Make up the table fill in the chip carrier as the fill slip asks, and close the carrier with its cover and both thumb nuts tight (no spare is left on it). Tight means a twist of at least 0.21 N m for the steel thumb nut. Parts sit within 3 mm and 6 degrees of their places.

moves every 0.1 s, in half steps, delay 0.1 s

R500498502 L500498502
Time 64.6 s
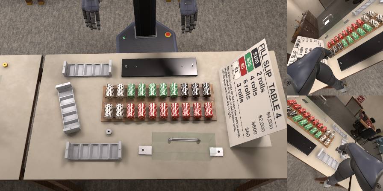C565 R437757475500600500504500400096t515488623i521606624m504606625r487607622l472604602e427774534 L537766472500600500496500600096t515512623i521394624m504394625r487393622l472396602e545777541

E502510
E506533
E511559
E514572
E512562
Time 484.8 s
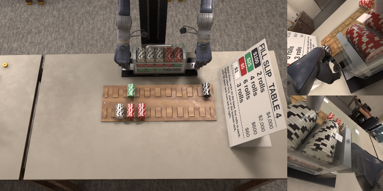C565 R467816443501600499483499401000t526559615i516557624m506545562r489543556l478541551e469754547 L557810438500600500502500600013t515473624i515434625m506455563r489457556l478459551e577757540

Ri506470484
Rt494509495
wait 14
R492496514t496509495l500501500
R490488514504496502500t494501499i504477489m500500502r500500501l500500501
R486482514502488502500t491480507i501497498m500498506r501497503l501499504
R488484514502480502500t489463509i499517501m500499507r501498506l501499505
R488484508502474500500i498522502m500499508r500498509l501498506
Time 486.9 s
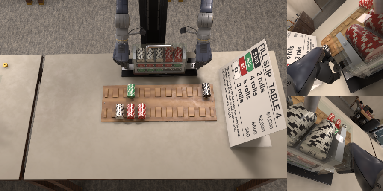C565 R464813445500600500491500400000t523546620i517557623m506544568r490540559l479541554e464755549 L557810438500600500503500600013t515473624i515434625m506455563r489457556l478459551e577757540

R488488500502470500500t492471505
R488490496500470500500m500499504l500498503
R488494498500472500500m500500503l500500502
R490498500500478500500
R494500502500484500500
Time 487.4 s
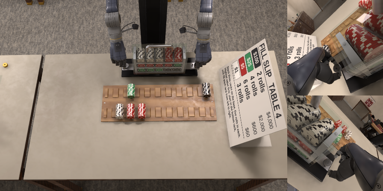C565 R461811445500600500517500402027t515517625i515576625m506543574r490540566l479539559e450758547 L557810438500600500502500600013t515473624i515434625m506455563r489457556l478459551e577757540

hold
R500498500500498500500
hold
hold
L498500502
L494500506
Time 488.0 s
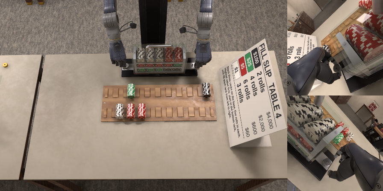C565 R461811445500600500521500402028t515517625i515576625m506544575r490540566l479539560e448758547 L557810438500600500502500600013t515473624i515434625m506455563r489457556l478459551e577757540

L490500510
L488502512
L486502512
L486502512
L488506510
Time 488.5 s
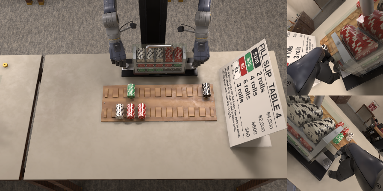C565 R461811445500600500521500402028t515517625i515576625m506544575r490540566l479539560e448758547 L554811441500600500502500600013t515473624i515434625m506455563r489457556l478459551e575755543

L490508508
L494508506
L498506504
hold
hold
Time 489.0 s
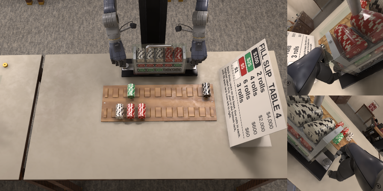C565 R461811445500600500521500402028t515517625i515576625m506544575r490540566l479539560e448758547 L553812443500600500502500600013t515473624i515434625m506455563r489457556l478459551e575754544

hold
L500500500
L500502500
L500502500
L500502502
L500502502
L500502500
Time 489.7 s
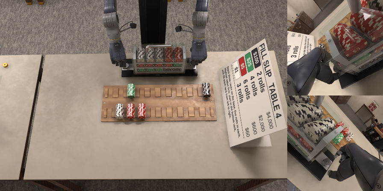C565 R461811445500600500521500402028t515517625i515576625m506544575r490540566l479539560e448758547 L553813443500600500502500600013t515473624i515434625m506455563r489457556l478459551e575754544

L500502500
L500502500
L500502500
L500502500
L500502500
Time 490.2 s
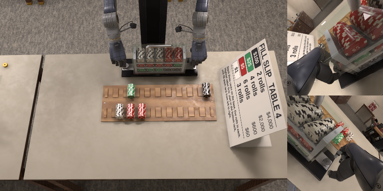C565 R461811445500600500521500402028t515517625i515576625m506544575r490540566l479539560e448758547 L553814443500600500502500600013t515473624i515434625m506455563r489457556l478459551e575754544

L500502500
L500502500
L500502500
L500502500
L500502500
